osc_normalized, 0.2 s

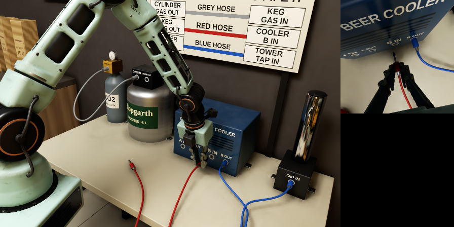R 455 -330 828, 33 -11 -94, -31 -95 0, 15. Base. Camera -338 -428 1358, 88 24 -41, 27 -96 3

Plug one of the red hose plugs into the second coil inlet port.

[0.040, -0.057, -0.001, 0.000, 0.000, 0.000, 1.00, 0.000, 0.000, 0.000]
